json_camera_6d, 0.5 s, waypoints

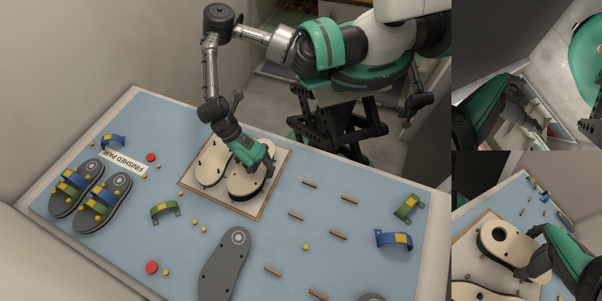R 78 47 802, 6 62 78, 87 35 -34, 81, tips 16 0 125, 24 95 126, 6 96 125, -10 43 56, -22 42 51. L 761 -184 1254, -30 -21 93, -87 -33 -36, 96, tips 15 12 123, 21 -106 124, 4 -106 125, -13 -107 122, -28 -104 102. Base. Camera 1596, -10 -57 -81
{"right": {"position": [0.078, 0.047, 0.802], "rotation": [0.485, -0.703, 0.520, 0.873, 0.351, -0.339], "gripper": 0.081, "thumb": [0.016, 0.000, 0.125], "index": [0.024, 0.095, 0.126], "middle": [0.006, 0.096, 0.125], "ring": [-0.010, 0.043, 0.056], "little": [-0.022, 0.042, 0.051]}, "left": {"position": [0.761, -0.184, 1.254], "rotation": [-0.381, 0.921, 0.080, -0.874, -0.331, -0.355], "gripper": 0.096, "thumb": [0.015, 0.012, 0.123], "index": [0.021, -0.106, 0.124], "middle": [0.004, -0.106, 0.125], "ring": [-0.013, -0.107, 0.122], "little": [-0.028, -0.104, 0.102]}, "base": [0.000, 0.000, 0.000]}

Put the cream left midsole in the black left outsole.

{"right": {"position": [0.077, 0.047, 0.804], "rotation": [0.493, -0.700, 0.517, 0.868, 0.358, -0.343], "gripper": 0.066, "thumb": [0.017, 0.022, 0.125], "index": [0.023, 0.084, 0.126], "middle": [0.006, 0.084, 0.125], "ring": [-0.010, 0.044, 0.056], "little": [-0.021, 0.041, 0.052]}, "left": {"position": [0.761, -0.184, 1.254], "rotation": [-0.381, 0.921, 0.080, -0.874, -0.331, -0.355], "gripper": 0.096, "thumb": [0.015, 0.012, 0.123], "index": [0.021, -0.106, 0.124], "middle": [0.004, -0.106, 0.125], "ring": [-0.013, -0.107, 0.122], "little": [-0.028, -0.104, 0.102]}, "base": [0.000, 0.000, 0.000]}
